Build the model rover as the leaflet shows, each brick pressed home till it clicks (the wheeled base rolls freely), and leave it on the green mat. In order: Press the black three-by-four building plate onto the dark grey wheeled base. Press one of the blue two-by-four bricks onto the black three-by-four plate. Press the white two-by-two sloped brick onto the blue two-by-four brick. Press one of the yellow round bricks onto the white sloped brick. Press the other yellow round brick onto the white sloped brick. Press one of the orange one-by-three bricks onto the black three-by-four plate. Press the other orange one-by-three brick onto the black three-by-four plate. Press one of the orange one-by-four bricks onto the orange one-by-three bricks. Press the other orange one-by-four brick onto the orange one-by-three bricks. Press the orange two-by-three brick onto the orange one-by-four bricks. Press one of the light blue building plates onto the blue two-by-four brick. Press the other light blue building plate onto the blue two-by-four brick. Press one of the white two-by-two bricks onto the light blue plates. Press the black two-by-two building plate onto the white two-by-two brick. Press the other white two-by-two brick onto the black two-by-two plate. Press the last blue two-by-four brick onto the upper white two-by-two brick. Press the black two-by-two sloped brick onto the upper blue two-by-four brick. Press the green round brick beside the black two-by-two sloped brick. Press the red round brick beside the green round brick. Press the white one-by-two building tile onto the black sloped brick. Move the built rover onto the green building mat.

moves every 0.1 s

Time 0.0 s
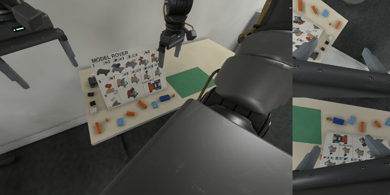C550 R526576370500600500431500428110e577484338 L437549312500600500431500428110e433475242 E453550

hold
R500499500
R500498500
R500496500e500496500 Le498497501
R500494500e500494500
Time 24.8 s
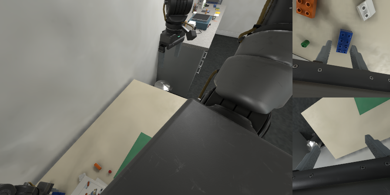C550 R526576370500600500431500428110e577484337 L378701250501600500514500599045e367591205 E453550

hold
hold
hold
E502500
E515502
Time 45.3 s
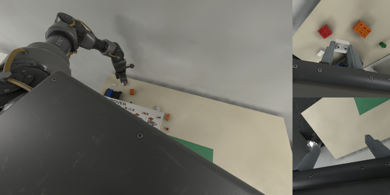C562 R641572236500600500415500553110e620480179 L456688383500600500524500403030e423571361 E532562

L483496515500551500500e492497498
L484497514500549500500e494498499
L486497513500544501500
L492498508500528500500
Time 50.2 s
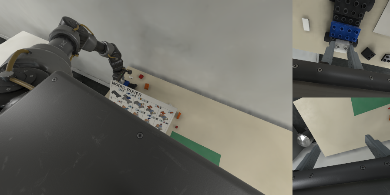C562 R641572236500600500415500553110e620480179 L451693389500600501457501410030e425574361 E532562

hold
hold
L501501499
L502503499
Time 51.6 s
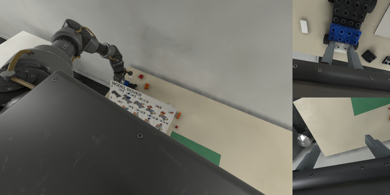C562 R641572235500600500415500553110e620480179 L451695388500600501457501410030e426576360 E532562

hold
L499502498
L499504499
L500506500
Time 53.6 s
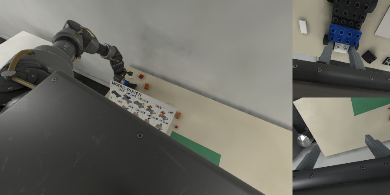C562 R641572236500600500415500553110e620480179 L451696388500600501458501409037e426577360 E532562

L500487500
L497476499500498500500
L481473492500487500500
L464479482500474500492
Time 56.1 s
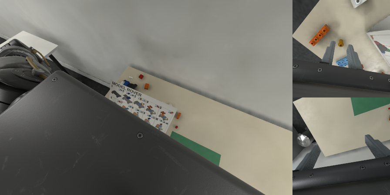C562 R641572236500600500415500553110e620480179 L417697311499600500599501516029e381578334 E532562

L500516501e509510504
L500517500
L500513501
L499508501
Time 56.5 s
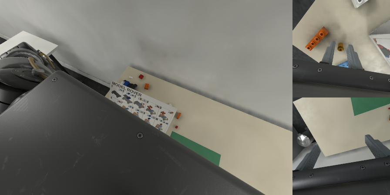C562 R641572235500600500415500553110e620480179 L417703311500600500599500515029e384582335 E532562

L500505500
L500502500
hold
hold
L500500500500500500471
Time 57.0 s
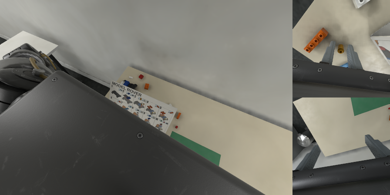C562 R641572236500600500415500553110e620480179 L417704311500600500599500515029e385583335 E532562

hold
hold
hold
hold
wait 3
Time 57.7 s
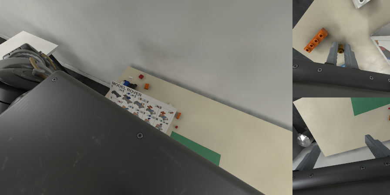C562 R641572236500600500415500553110e620480179 L417704311500600500599500515015e385583335 E532562

hold
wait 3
L500493500
L499486502500498500500
L495477514500488500500
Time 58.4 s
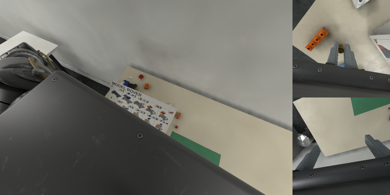C562 R641572235500600500415500553110e620480179 L417702311500600500599500515014e384581335 E532562

L489474528500476500500
L485477543499463500500
L485485553499454500500
L489490561500449500500
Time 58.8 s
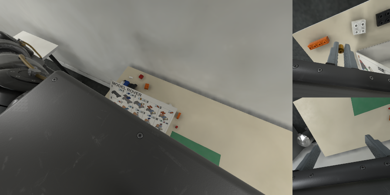C562 R641572236500600500415500553110e620480179 L412694326501600500583500556014e378570334 E532562

L494491562500448501500
L502490562500448501500
L509490562500448501500
L519490559500448500500e519504518
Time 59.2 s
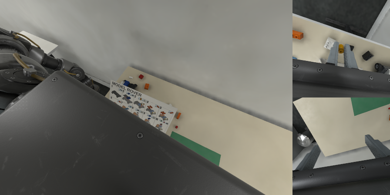C562 R641572236500600500415500553110e620480179 L412690349500600500528500596014e380568337 E532562

L528490556500447500500e525507522
L537489550500447500500
L544489545500448501500
L549492539500448501500
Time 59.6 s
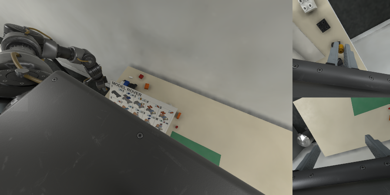C562 R641572235500600500415500553110e620480179 L424686369500600500460500592014e390570345 E532562

L552496534500449500500
L549504527500453500500
L543512521500460500500
L526518511500475501500
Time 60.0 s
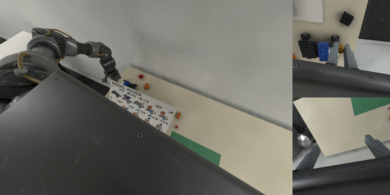C562 R641572236500600500415500553110e620480179 L443686381500600499414501551014e405578352 E532562

L511519505e519512504
L501515500
L499511500
hold
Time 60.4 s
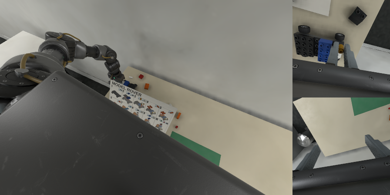C562 R641572236500600500415500553110e620480179 L446693382500600500409500542014e411582353 E532562

L500502500
hold
hold
hold
L500502501
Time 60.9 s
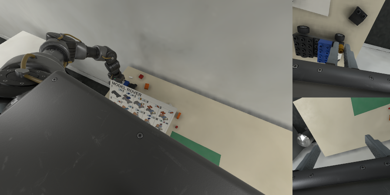C562 R641572236500600500415500553110e620480179 L446693382500600500409500542014e411582353 E532562

L500503502
L500504502
hold
hold
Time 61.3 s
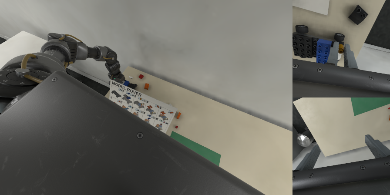C562 R641572235500600500415500553110e620480179 L446694382500600500409500542014e412583353 E532562

L500500500
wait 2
L500502499
L500503499
L501503500
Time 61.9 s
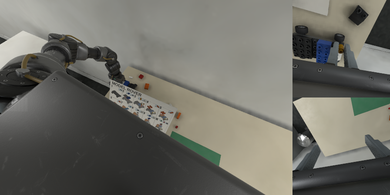C562 R641572236500600500415500553110e620480179 L446695382500600500409500542014e412584353 E532562

hold
L501501502
hold
L500502501
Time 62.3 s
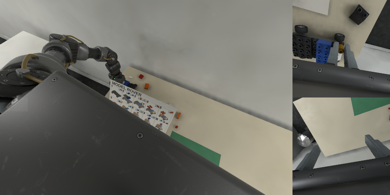C562 R641572236500600500415500553110e620480179 L446695383500600500409500542014e413584353 E532562

hold
hold
hold
L499502499
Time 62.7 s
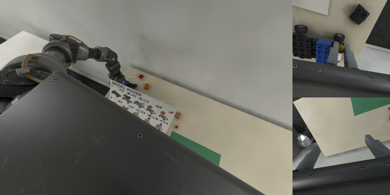C562 R641572236500600500415500553110e620480179 L446695383500600500409500542014e413584353 E532562

L499503499
L499504499
L499505500
hold
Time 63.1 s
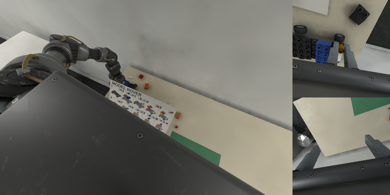C562 R641572236500600500415500553110e620480179 L446696383500600500409500542014e413585353 E532562

hold
hold
hold
L499502499
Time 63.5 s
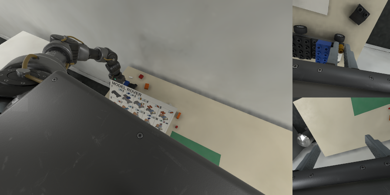C562 R641572236500600500415500553110e620480179 L446696383500600500409500543014e413585353 E532562

L500501499500500500500
hold
L499501499500500500515
L499501499500500500507
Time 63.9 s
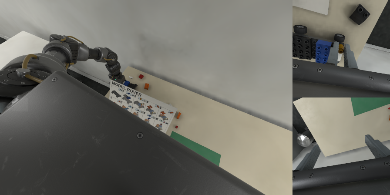C562 R641572236500600500415500553110e620480179 L446696383500600500409500543015e413585353 E532562

hold
hold
hold
hold
L500498500
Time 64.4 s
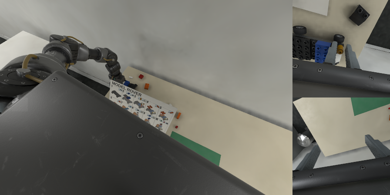C562 R641572236500600500415500553110e620480179 L446696382500600500410500543021e413585352 E532562

L500487500
L497476498500501500500
L483470488500506500500
L466473475500512500508
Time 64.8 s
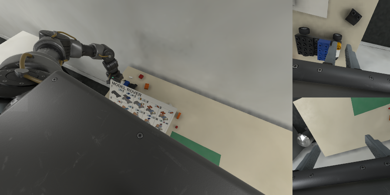C562 R641572235500600500415500553110e619480179 L442688379500600500412500547021e407580352 E532562

L455476463500516500500
L454478456500518499500
L459478449499518500500
L467479447499518500500
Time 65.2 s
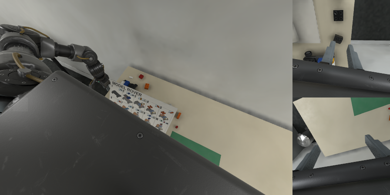C562 R641572236500600500415500553110e620480179 L426679363500600500425500566029e388569343 E532562

L477485440499519500500
L488493436500519500500
L501501433500519500500
L512505434500519500500e499506497
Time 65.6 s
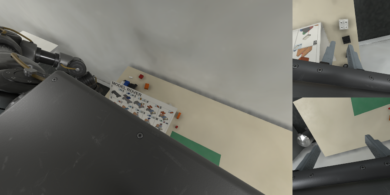C562 R641572236500600500415500553110e620480179 L422677338500600501444499583029e377564335 E532562

L523507437499519499500e509515505
L532506441499519499500
L538507443499519500500
L541507447500519500500
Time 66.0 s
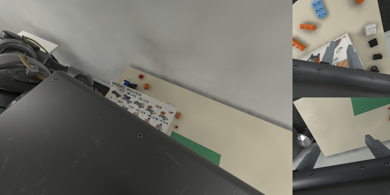C562 R641572236500600500415500553110e620480179 L435679315500600500467500594029e383573338 E532562

L545506450500519500500
L548506452500520500500
L549506456500519500500e594557522
L551506458500519500500
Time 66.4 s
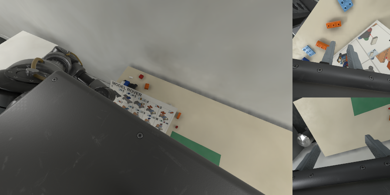C562 R641572236500600500415500553110e620480179 L453682297501600500492500600029e408594345 E532562

L552506462500518500500
L552506463500518501500e642535492
L553506463501518501500e647517480
L555506463501519501500e645497470
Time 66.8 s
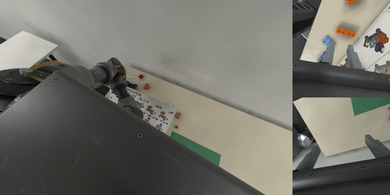C562 R641572235500600500415500553110e620480179 L473684281502600499517500599029e459608344 E532562

L555506465501519501500e625483463
L555506466501519501500e594484459
L556506465500520501500e565490459
L557507465500520501500e546495462
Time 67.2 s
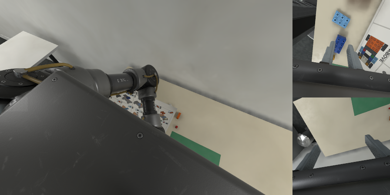C562 R641572236500600500415500553110e619480179 L494686268501600500542499591029e497603329 E532562

L552513470500517500500
L544521476500514500500e512511474
L532526483500510500500
L522526489499507500500e493517487
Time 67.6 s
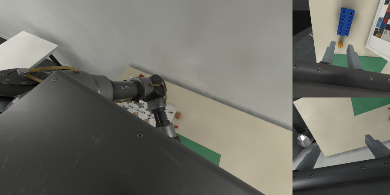C562 R641572236500600500415500553110e620480179 L510694259500600500557500582029e505606318 E532562

L511517495e492512494
L504509499500501499500
hold
L499500500
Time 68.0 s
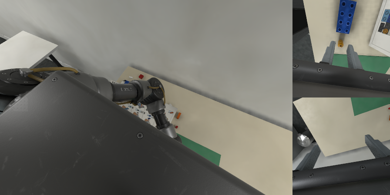C562 R641572236500600500415500553110e620480179 L513698258501600500559499581029e504609316 E532562

hold
hold
L500508500e490509500
L499515500e482516498
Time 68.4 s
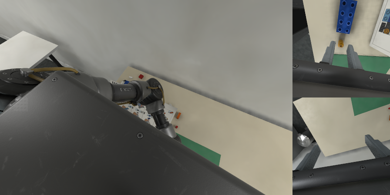C562 R641572236500600500415500553110e619480179 L512699258501600500559499581029e502610316 E532562

L498517500e483515498
L499513500e490509498
L500509500500500500500e493506499
L501505500e492506500
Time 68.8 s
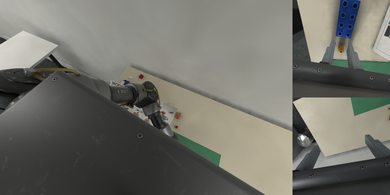C562 R641572236500600500415500553110e620480179 L512704258500600500559500581029e497615315 E532562

L500502500
hold
hold
L500500500500500500471
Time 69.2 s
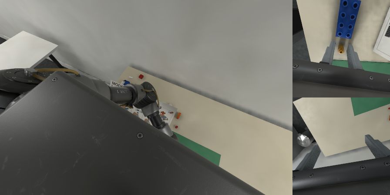C562 R641572236500600500415500553110e620480179 L512705258500600500559500581029e496616315 E532562

hold
hold
hold
hold
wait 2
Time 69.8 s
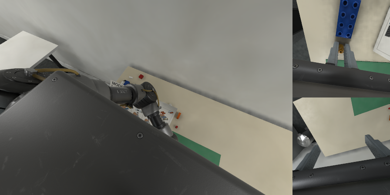C562 R641572236500600500415500553110e620480179 L512705258500600500559500581014e496616315 E532562

hold
L500494500
L499486501
L498469501500501500500e512487506
L493457504500502500500e526472510
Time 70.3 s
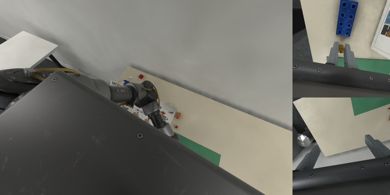C562 R641572236500600500415500553110e620480179 L512699258501600500559500581014e498614316 E532562

L479461514500505500500e526464518
L462476525500509501500e507472527
L448488534500512501500e483485535
L443492537500513501500
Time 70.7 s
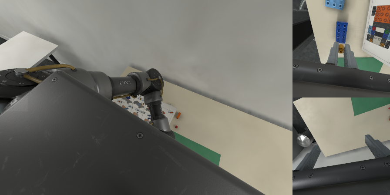C562 R641572236500600500415500553110e619480180 L499688267501600500567500574014e500603326 E532562

L442494538500513500500
L443495537500512500500e439499543
L443497537500513500500e423498544
L444499536500513501500e406493543
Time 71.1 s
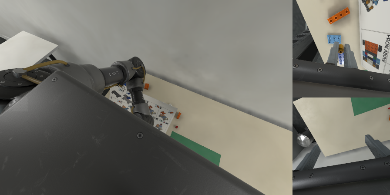C562 R641572236500600500415500553110e620480179 L478686281501600500579500561014e479602342 E532562

L446500535500513500500e392486537
L449500533500512500500e380479527
L449499533500512499500e372472513
L450499533500512499500e373465498
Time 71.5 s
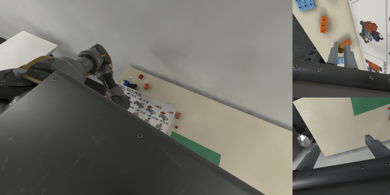C562 R641572235500600500415500553110e620480179 L458686294499600500588501548014e436595353 E532562

L451499534500512499500e376464480
L449499538500512499500e390459469
L448499541500513499500
L448500543500513499500
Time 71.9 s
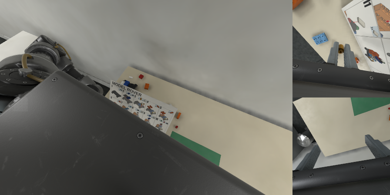C562 R641572236500600500415500553110e620480179 L438686308500600500594500533014e395580345 E532562

L450500545500514499500
L453500548500514500500
L457500552500514500500
L463500555500513500500
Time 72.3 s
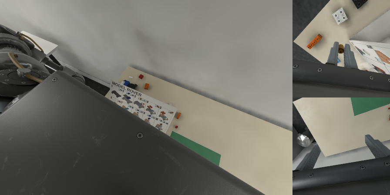C562 R641572236500600500415500553110e620480179 L420686326500600499599500515014e380566337 E532562

L474500559501513500500
L490500563501513500500
L507500564500513500500e520501520
L521500562500513501500
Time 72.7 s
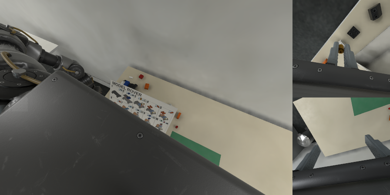C562 R641572236500600500415500553110e620480179 L414686350501600500600499498014e381564339 E532562

L532499561500513501500
L537499556500513501500
L541498554501513500500
L542499551501513500500
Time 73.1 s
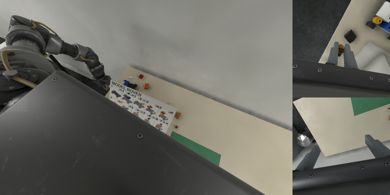C562 R641572235500600500415500553110e620480179 L427685372501600499598499480014e396567350 E532562

L545499548500513500500
L548500546500513501500e557508525
L547504542501512501500e560510522
L543509537501511500500
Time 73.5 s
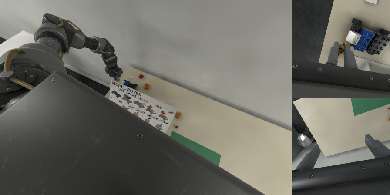C562 R641572235500600500415500553110e620480179 L445686390500600499593500464014e417570359 E532562

L530514526501507500500
L515518513500504500500
L503517503
L499513499
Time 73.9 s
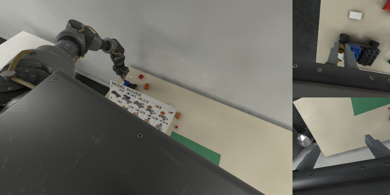C562 R641572235500600500415500553110e620480179 L453692397500600499590500457014e430577361 E532562

L499508499
L500504500
hold
hold
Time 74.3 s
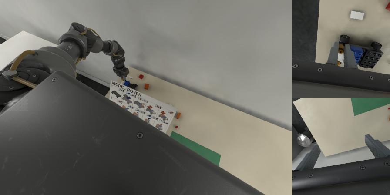C562 R641572236500600500415500553110e620480179 L453694397500600500590500457014e431579360 E532562

hold
L500501499
L500502498
L501502498
